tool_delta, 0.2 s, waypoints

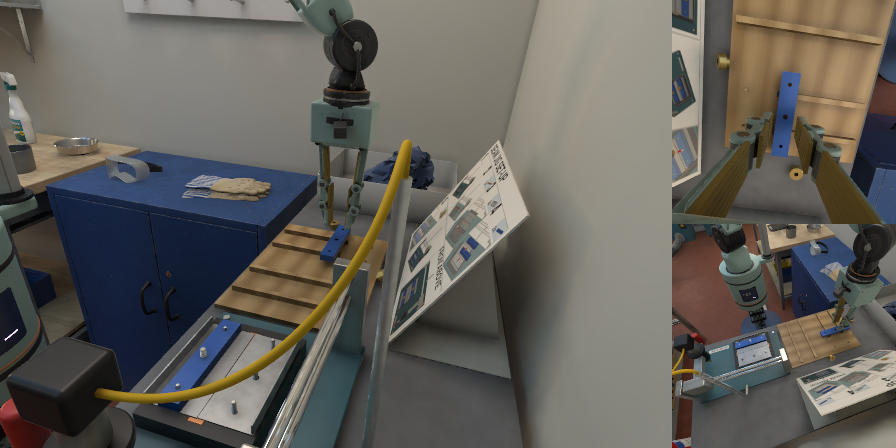R 26 355 776, 0 100 0, -96 0 28, 35. Camera 439, 2 44 90, 100 -5 0

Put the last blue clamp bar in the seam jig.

R501501509500500500511
